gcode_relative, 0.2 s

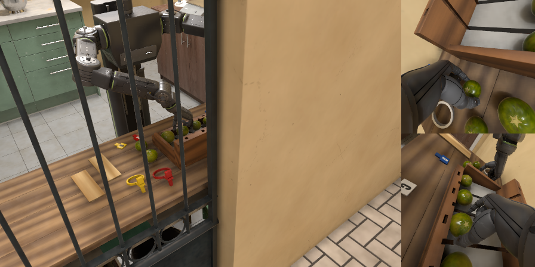R 530 -29 62, -5 -13 -99, 35 93 -14, 41, tips 12 2 105, 12 76 106, 5 36 63, -9 34 55, -18 33 50. L 608 205 24, -17 17 -97, -84 49 23, 25, tips 13 -14 105, 13 -65 106, 5 -38 53, -8 -35 47, -18 -35 43. Base. Camera 1519 -639 841, -67 47 -57, 59 80 -3

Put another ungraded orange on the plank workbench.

T1 G91 G1 X-0.3 Y-0.8 Z-5.4 A0.0 B0.0 C0.0 S41.2
T2 G91 G1 X0.0 Y0.0 Z0.0 A0.0 B0.0 C0.0 S32.9
T2 M100 (thumb) 0.0 6.5 0.0
T2 M100 (index) 0.0 -5.5 -0.1
T2 M100 (middle) 0.0 0.5 3.1
T2 M100 (ring) 0.1 -0.7 1.2
T2 M100 (little) 0.3 1.0 1.6
